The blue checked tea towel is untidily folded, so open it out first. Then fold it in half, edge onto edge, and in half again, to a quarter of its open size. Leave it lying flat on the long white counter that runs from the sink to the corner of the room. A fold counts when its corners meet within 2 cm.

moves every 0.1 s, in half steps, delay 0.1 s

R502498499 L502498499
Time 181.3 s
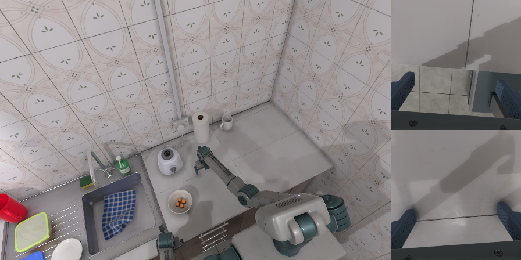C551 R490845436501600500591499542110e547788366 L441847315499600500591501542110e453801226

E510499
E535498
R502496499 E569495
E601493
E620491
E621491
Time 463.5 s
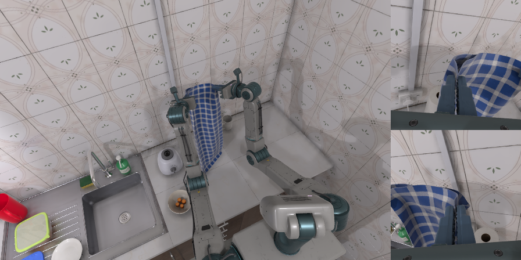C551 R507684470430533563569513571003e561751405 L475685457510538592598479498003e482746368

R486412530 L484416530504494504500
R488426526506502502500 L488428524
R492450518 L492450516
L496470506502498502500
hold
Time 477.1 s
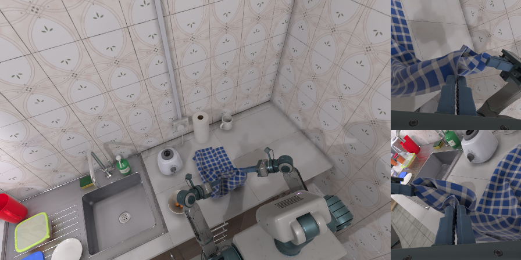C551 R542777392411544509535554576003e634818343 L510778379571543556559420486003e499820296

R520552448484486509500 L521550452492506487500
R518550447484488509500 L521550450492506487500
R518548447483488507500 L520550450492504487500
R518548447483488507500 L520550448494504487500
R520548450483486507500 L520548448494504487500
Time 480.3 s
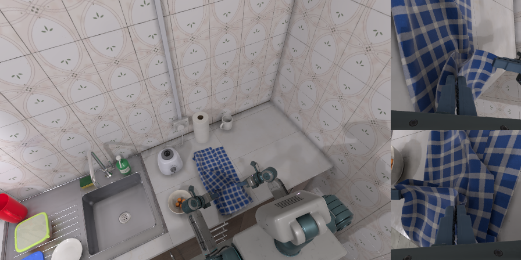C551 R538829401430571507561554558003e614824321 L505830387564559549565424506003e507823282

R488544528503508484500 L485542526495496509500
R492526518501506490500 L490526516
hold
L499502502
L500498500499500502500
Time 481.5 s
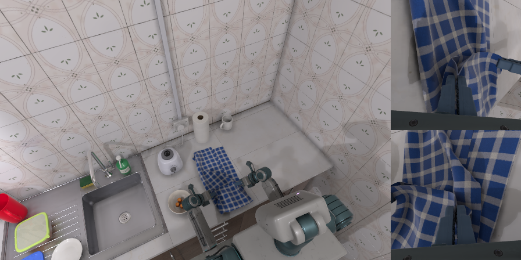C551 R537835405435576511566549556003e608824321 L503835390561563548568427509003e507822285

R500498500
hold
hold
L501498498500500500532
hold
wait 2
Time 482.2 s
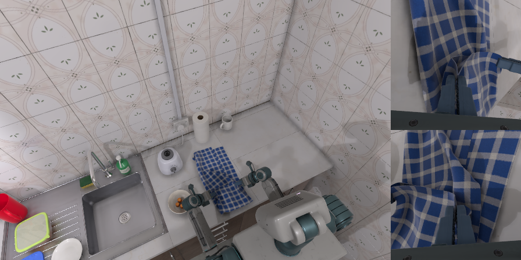C551 R537836405435576511566549557003e608824322 L503836390561563548568427509003e507822285

hold
hold
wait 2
L494488494
L484474486
L475462481504502501500
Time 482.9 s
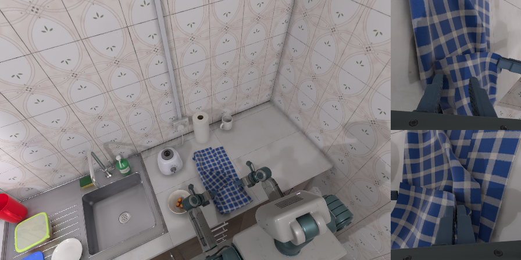C551 R537836405435576511566549556003e608824322 L503834390561563548568427509035e506822284

R501498498 L471454479507506505500
L475456487513512506500
L481462500518520510500
L487470514521526514500
L488476530524528517500
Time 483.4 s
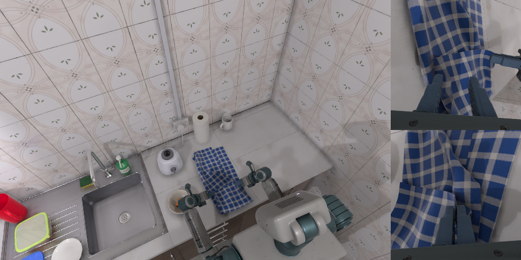C551 R537836405435576511566549557003e608824322 L498827388562562547572431497035e499823285

L486478542526528517500
L483482549528530518500
L480482557528530518504
L480486563526530517500
L479488567526528517500
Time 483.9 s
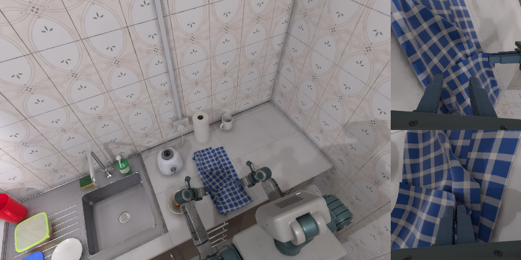C551 R537836405435576511566549557003e608824322 L494824398564562546576442471036e494820296

L479490567525528519500
L479492567527528520500
L480494565527530520500
L483498568528530518500
L492502573528530518500
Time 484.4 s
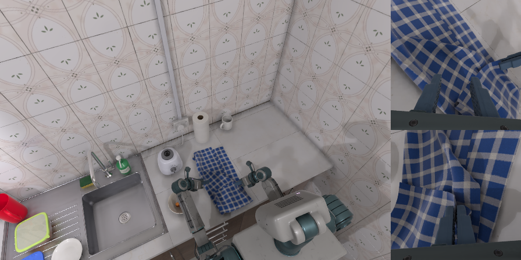C551 R537836405435576511566549556003e608824321 L490823411565562544575459448039e489816309

L502506581528528518503
L512508587526528517500
L519510593526528517500
L525512598525530519496
L531514600527530520496
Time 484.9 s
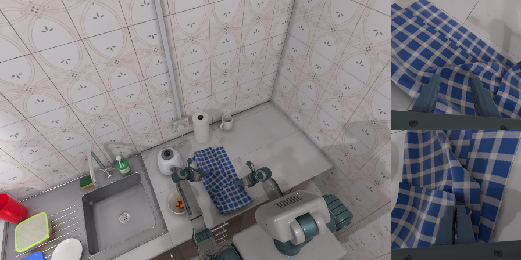C551 R537836405435576511566549556003e608824321 L492825429566562541566478428042e488808324

L536516599527528520500
L539520594526526517506
L539524588523522514500
L541532582517518512500
L541544578
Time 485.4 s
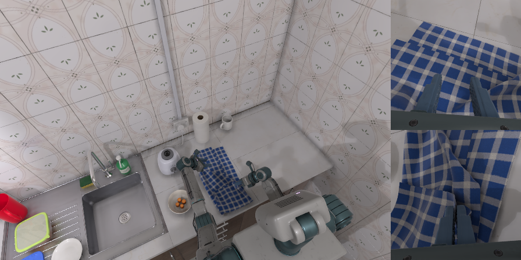C551 R537836405435576511566549556003e608824321 L498829446567563540554495416038e489796339

L538552568
L532552555
L523540538
hold
L506508506
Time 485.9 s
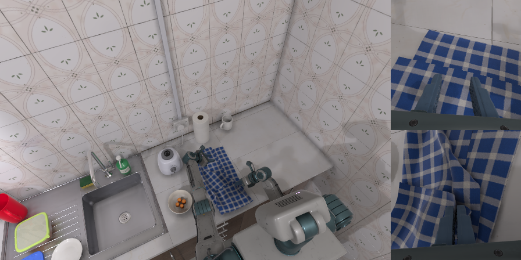C551 R537836405435576511566549556003e608824321 L505839458566564539551499414038e488785350

hold
hold
hold
hold
L501500498
L501502498
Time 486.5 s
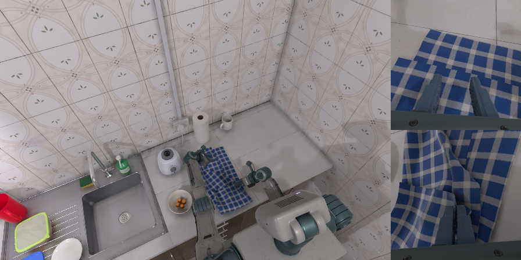C551 R537836405435576511566549556003e608824321 L505839459566564539552500414038e488784350

L501506498
L499508497
L499512497
L499512497
L501512498
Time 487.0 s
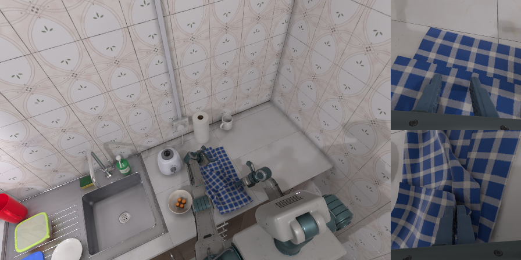C551 R537836405435576511566549556003e608824321 L505842459566564539552499414038e487783351

hold
L501502496
hold
L499498496
hold
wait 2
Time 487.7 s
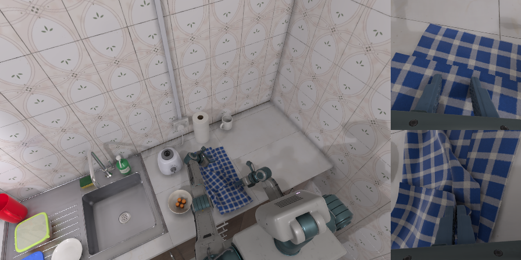C551 R537836405435576511566549556003e608824321 L505843459566564539552499414038e487782352

L501496496500500500496
hold
hold
L501496496500500500506
hold
hold
L499496497500500500495
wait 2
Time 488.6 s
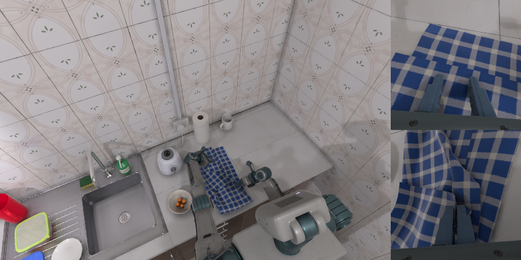C551 R537836405435576511566549556003e608824321 L505843459566564539552499414034e487781352

L499496496503500499505
hold
hold
L501496496500500500500
hold
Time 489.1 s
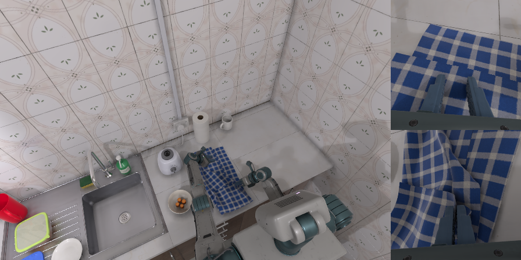C551 R537836405435576511566549556003e608824321 L505843459566563540552500414029e487782352

L501496498500500500495
hold
hold
L499496496500500500505
hold
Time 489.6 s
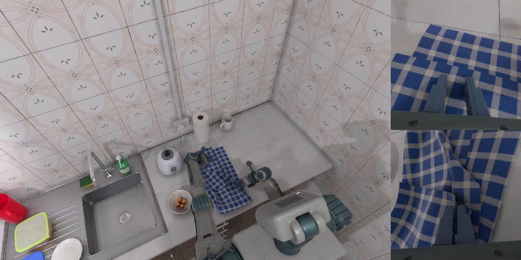C551 R537836405435576511566549556003e608824321 L505843459566564540552500414024e487782352

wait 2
L501498496500500500495
hold
L501496496500500500495
hold
L499496497500500500496
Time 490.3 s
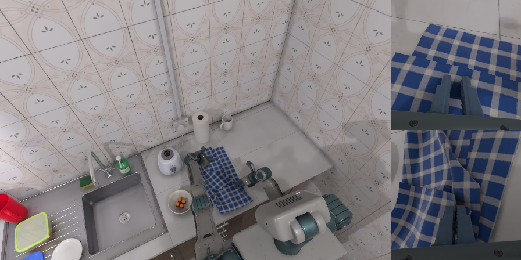C551 R537836405435576511566549556003e608824321 L505843459566564540552499414014e487782352

hold
hold
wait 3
L501496496500500500503
L501496496500500500503
L501496496500500500503
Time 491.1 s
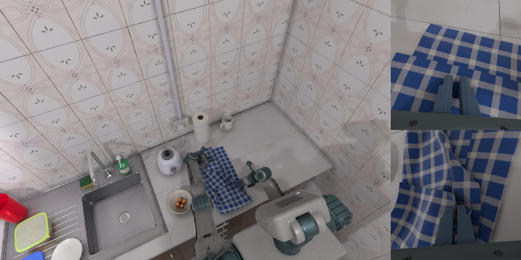C551 R537836405435576511566549556003e608824321 L505843459566564539552499414009e487781352

L501496496502500501503
L499496496502500501495
hold
L499496496500500500500
hold
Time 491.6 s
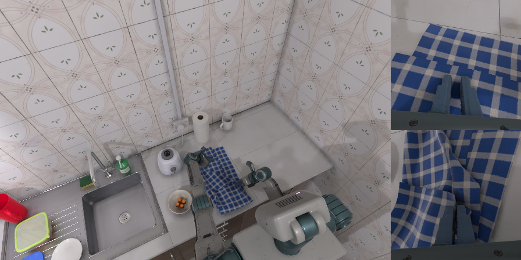C551 R537836405435576511566549556003e608824321 L505843459566564540552500414012e487782352

hold
hold
L501496496500500500495
hold
hold
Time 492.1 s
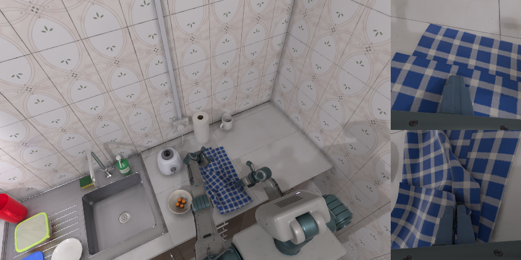C551 R537836405435576511566549556003e608824321 L505843459566564540552500414000e487782352

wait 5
L499496497500500500538
hold
hold
hold
hold
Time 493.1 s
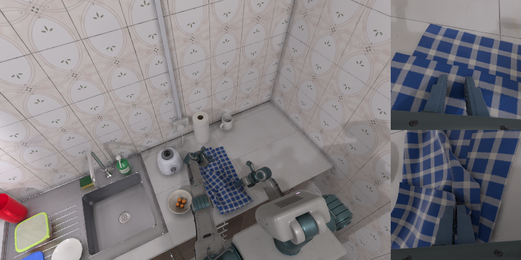C551 R537836405435576511566549556003e608824321 L505843459566564539552499414038e487781352

L501496496
hold
L501498496
L501500496
L501500496
hold
hold
L501500496500500500496
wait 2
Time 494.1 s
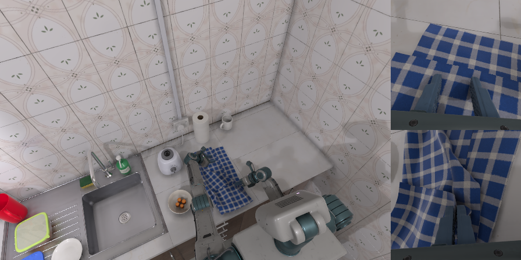C551 R537836405435576511566549557003e608824321 L505843459566564540552500414038e487781352

hold
hold
L501502496500500500494
hold
hold
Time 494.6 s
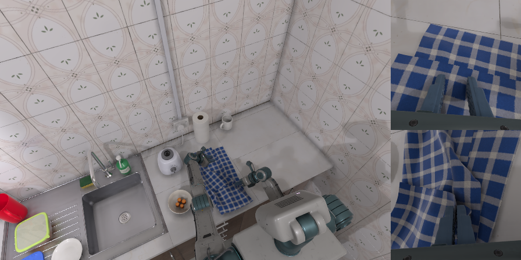C551 R537836405435576511566549557003e608824321 L505843459566563540552500414029e486781353

hold
hold
L499500496500500500495
hold
L500502494499500502494
hold
